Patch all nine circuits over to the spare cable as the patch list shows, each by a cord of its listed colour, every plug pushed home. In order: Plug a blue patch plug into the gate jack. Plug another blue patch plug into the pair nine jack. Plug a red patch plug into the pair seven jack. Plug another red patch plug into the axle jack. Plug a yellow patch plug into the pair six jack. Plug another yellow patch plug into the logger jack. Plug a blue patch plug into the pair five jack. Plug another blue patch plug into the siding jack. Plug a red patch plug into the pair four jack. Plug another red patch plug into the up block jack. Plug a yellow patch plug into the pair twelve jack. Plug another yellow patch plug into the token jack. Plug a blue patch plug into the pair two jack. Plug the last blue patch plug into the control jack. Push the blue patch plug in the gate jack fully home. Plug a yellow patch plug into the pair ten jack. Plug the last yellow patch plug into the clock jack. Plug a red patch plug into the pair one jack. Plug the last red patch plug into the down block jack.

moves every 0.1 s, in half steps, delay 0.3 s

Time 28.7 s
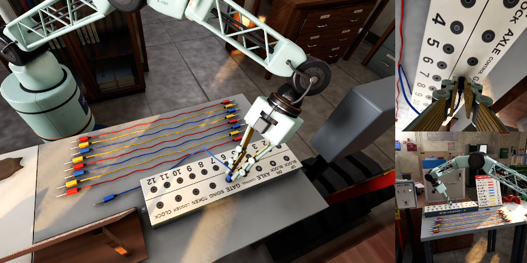C552 R538651329458586469560500420013e464546397

R500504500
R498502501
hold
hold
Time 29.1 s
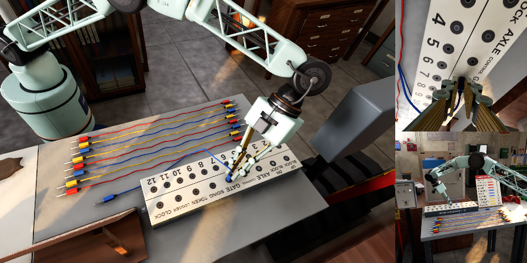C552 R538651329459586470560501420013e464545397

R500504500502502499515
R500504500502502499506
hold
hold
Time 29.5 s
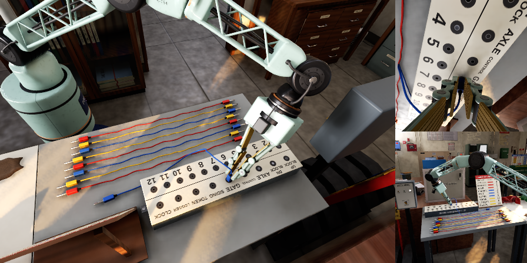C552 R538651329459586470560501420013e464545397

R501492502
R507480507
R512466514
R514452524
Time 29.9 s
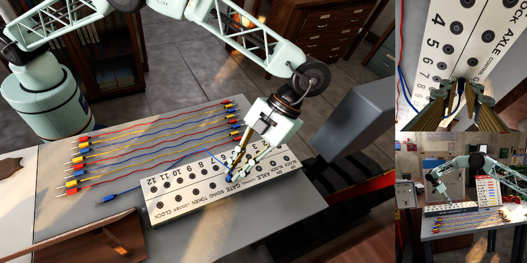C552 R538651329459586471559501420019e464545397

R499440534499500503500
R476430543496502505500
R444434538494504509500
R414450523493506515500
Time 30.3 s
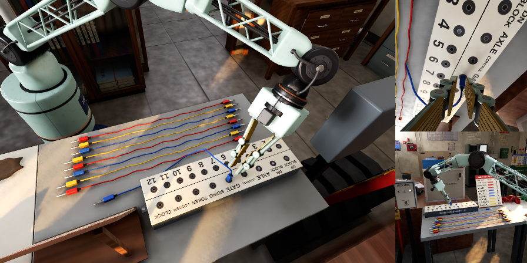C552 R540642334459586471560501420019e463542400

R394470505492508520500
R387488490490510521500
R385498481490512521500
R385508474490512521500
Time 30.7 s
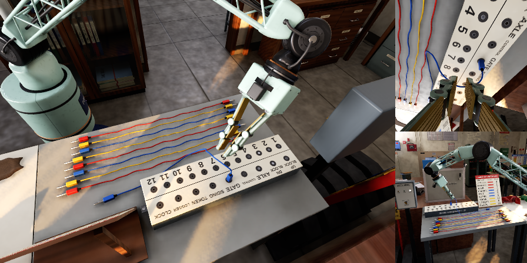C552 R524632339452581467557501418019e455526406

R390518471490512521500
R391526468490510521500
R394532466490510521500
R394540466490510521500
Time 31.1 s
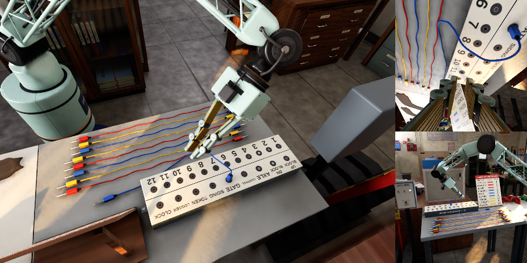C552 R500633334440572465551501414019e449519404

R398548468490510521500
R401556473490510521500
R409560477491510518500
R414562481491508516500
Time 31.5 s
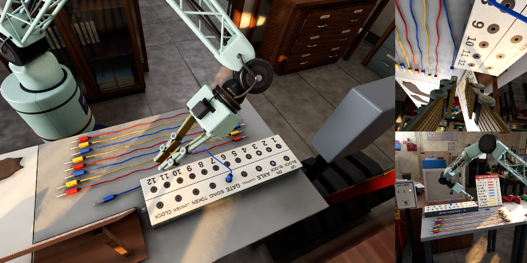C552 R478641327429561464546501411019e447520398

R424560484493506512500
R440554487
R456542489499502503500
R469530494
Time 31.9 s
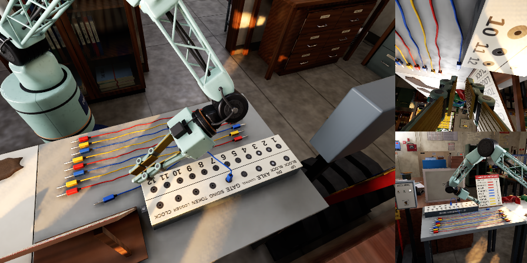C552 R460654323421550465541500409019e449526392

R483522497
hold
hold
hold
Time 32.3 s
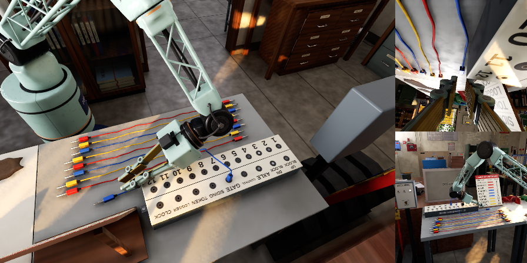C552 R453661321420549465540500408019e449528389

hold
R489504495502500499500
R478510489502500496500
R466516482504502492500
